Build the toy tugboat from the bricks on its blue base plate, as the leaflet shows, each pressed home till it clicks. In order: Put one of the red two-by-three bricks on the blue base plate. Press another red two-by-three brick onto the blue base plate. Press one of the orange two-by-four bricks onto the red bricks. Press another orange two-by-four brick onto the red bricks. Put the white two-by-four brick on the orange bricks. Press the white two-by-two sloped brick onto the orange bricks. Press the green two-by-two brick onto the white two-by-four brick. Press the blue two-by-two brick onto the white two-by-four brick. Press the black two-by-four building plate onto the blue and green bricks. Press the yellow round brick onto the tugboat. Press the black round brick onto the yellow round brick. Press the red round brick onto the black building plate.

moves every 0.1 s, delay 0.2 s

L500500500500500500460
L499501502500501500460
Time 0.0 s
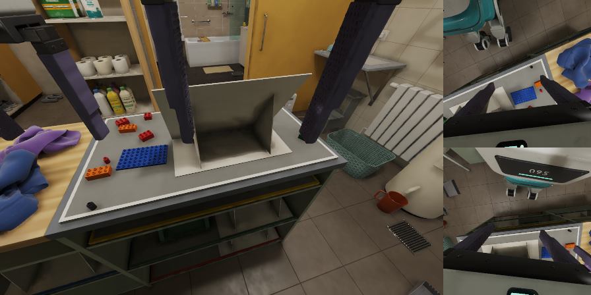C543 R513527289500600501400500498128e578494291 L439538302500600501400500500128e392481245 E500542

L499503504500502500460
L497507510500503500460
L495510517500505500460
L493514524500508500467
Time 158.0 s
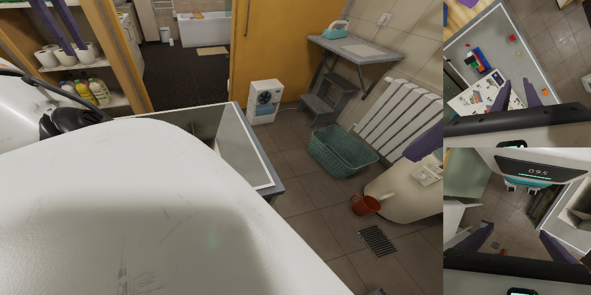C549 R555525259500600500441500581128e596492207 L402539378501600500519500598034e410484305 E554549

B500500575
B500500571
B500500565
B500500557
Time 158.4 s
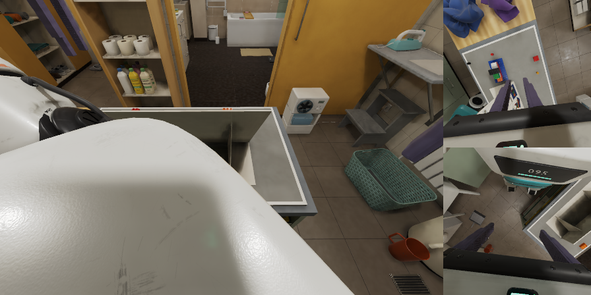C549 R555525259500600500441500581128e596492207 L402540378501600500519500598034e410484304 E554549

B500500549
L501500501 B500500540
L501500501 B500500530
B500500519
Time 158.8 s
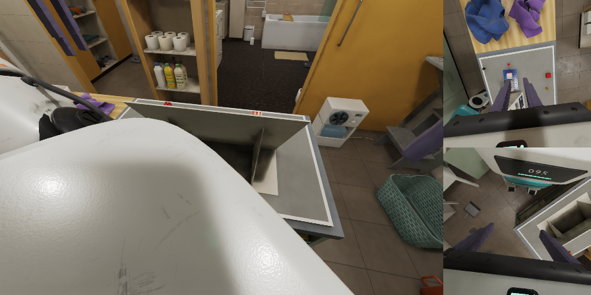C549 R555525259500600500441500581128e595492206 L402540378501600500519500598034e411484305 E554549

R501500499 L501500500 B500500509
L502500500
hold
hold
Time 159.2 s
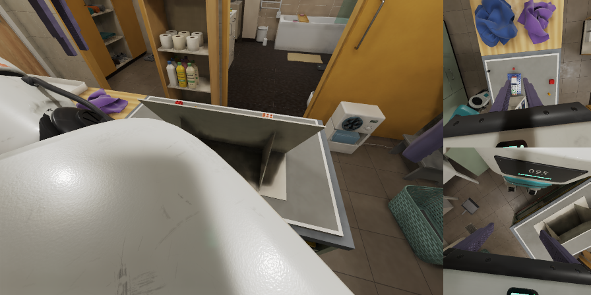C549 R556525259500600501441500581128e596492207 L402540379501600500519500598034e410484305 E554549

hold
L502502502
L506505504
L512510507500501500500
L517514509
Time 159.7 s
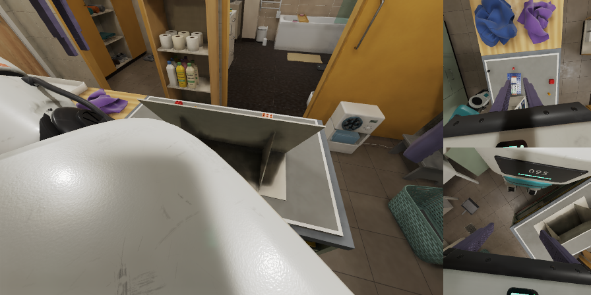C549 R556525259500600501441500581128e596492207 L403540379501600500519500598034e410484305 E554549

L523519512500501500500e498509511
L528523516500502500500
L530525518
L530524517500502500500
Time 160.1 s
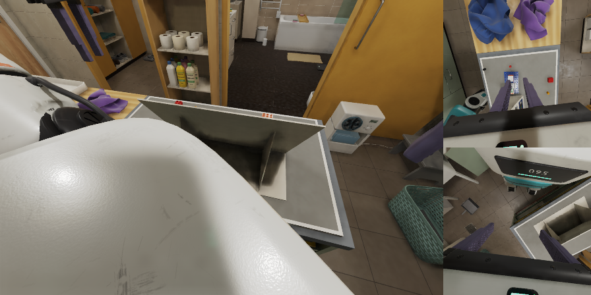C549 R556525259500600501441500581128e596492207 L411547384501600500521500598034e410487310 E554549

L530524517
L530525517501502499500
L530525517501502499500
L530524518500502500500
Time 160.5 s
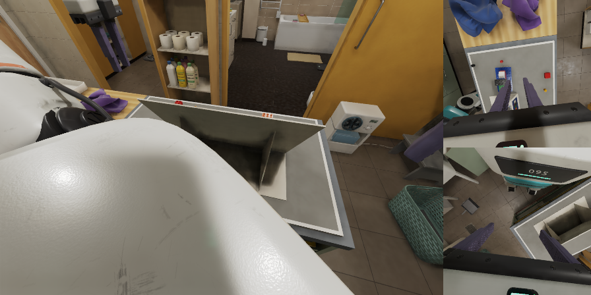C549 R556525259500600501441500581128e596492207 L423556390500600499523501597034e412490316 E554549

L530524518500502500500e513509523
L530525517
L530525517501502499500
L531525518
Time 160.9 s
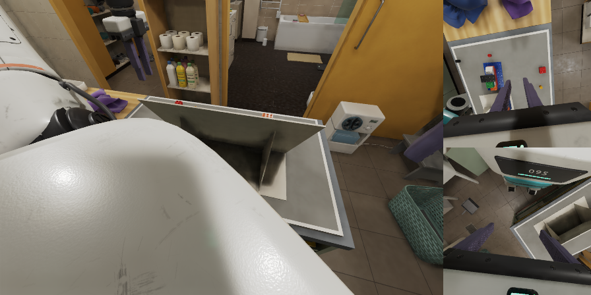C549 R556525259500600501441500581128e596492207 L438569399501600499526501597034e418496328 E554549

L530525518501502500500
L530525518500502500500e519517522
L530524518500502500500
L530524517
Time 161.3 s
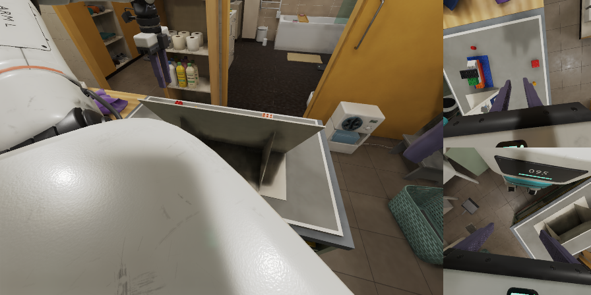C549 R556525259500600501441500581128e596492207 L451580407501600499529500596034e425504339 E554549

L530525517501502499500
L529527517
L525530515
L520533511501501500500
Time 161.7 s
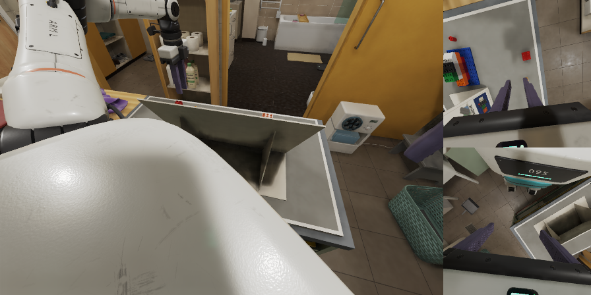C549 R556525259500600501441500581128e596492207 L462589413501600499531501595034e433509346 E554549

L512531506
L505525503
L502517501
L501511500
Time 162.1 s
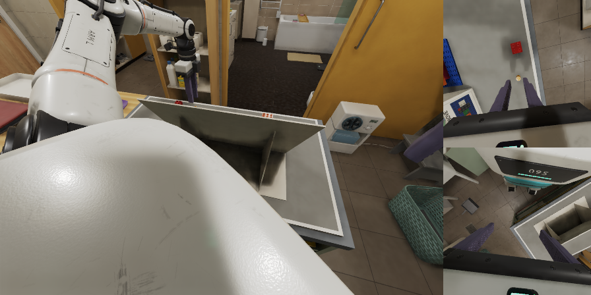C549 R556525259500600501441500581128e595492207 L471605418500600499532501595034e444515352 E554549

L501505500
hold
hold
L500502500
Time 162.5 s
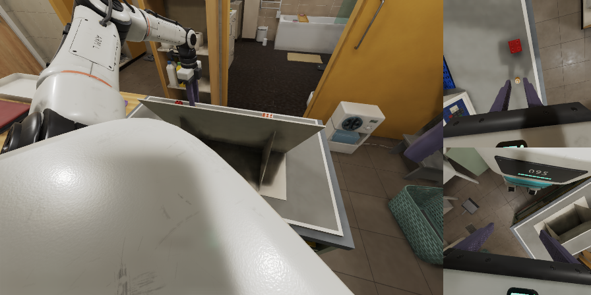C549 R556525259500600501441500581128e596492207 L471609418501600499532500595034e444516352 E554549

L501506500
L501509500
L501509501
L500510500e504501501
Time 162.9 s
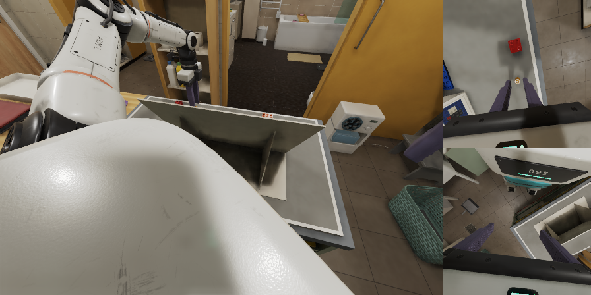C549 R556525259500600501441500581128e596492207 L471611418501600499532500595034e445517352 E554549

L500509500
L500507500
L499505501
L499503501
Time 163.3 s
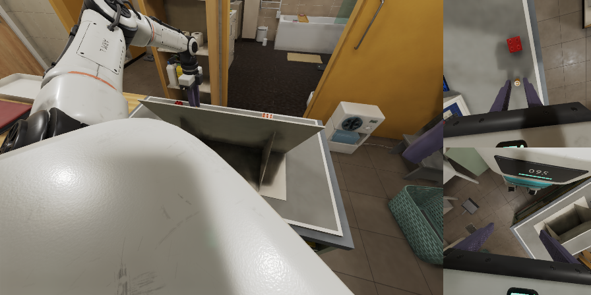C549 R556525259500600501441500581128e596493207 L471615418501600499532500595034e447518353 E554549

L500501500
hold
L500500500500500500466
hold
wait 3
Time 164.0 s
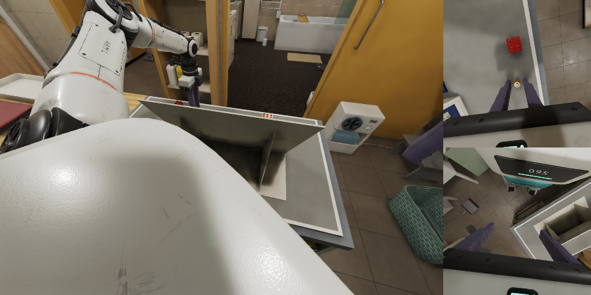C549 R556525259500600501441500581128e596492207 L471616418501600499532500595034e447519353 E554549

hold
hold
hold
L500496500
L500492500
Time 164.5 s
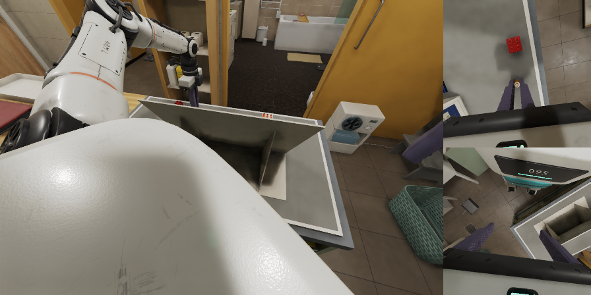C549 R556525259500600501441500581128e596492207 L471616418501600499532500595015e447519353 E554549

L500484500
L499477499
L498468498
L495463495
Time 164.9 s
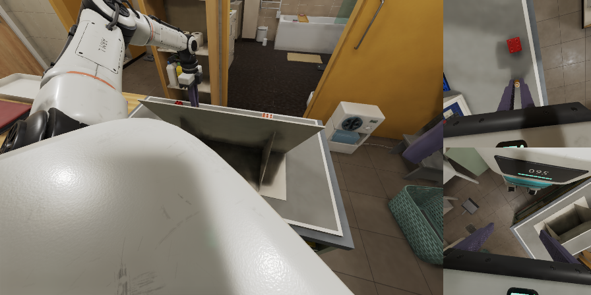C549 R556525259500600501441500581128e596492207 L471611418501600500532500595015e445516352 E554549

L488468489
L482477484e467500487
L481483482
L482489483
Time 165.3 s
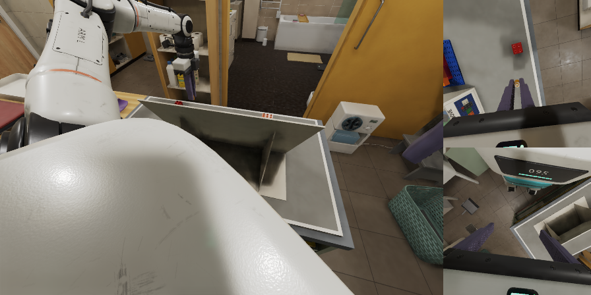C549 R556525259500600501441500581128e596493207 L468598416501600500532500595015e438512349 E554549

L483493483
L483493482
L478491477500501500500
L472489472
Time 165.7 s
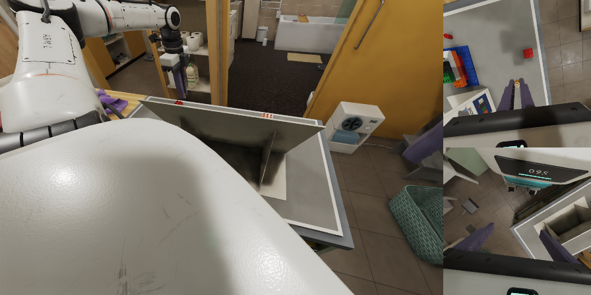C549 R556525259500600501441500581128e596493207 L461592408501600500532500595015e425515343 E554549

L470489470
L471490470
L475492467
L479494464e488477468
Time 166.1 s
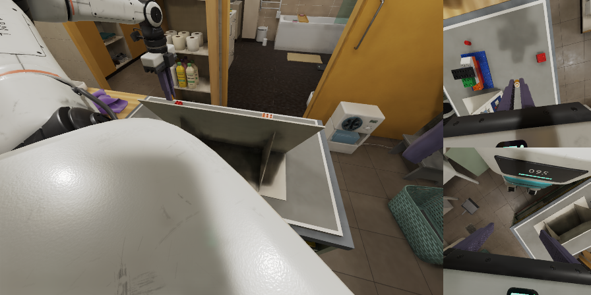C549 R556525259500600501441500581128e596493207 L450588397501600501533499594015e416504332 E554549

L484498461
L490501459
L493503458
L494504460
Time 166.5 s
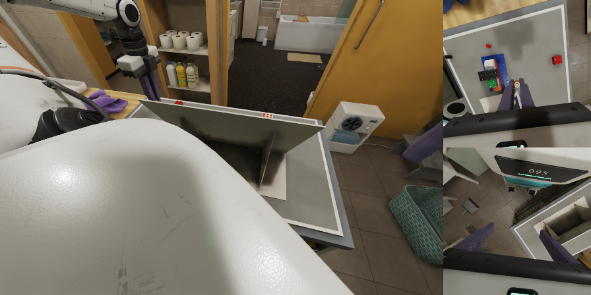C549 R556525259500600501441500581128e596492207 L440586379501600501533499594015e408492313 E554549

L496509470
L498514482
L499514492
L499510498
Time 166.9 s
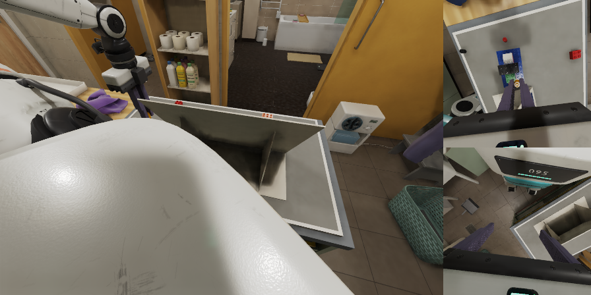C549 R556525259500600501441500581128e596492207 L438589365501600500533499594015e406489304 E554549

hold
L500501500
hold
hold
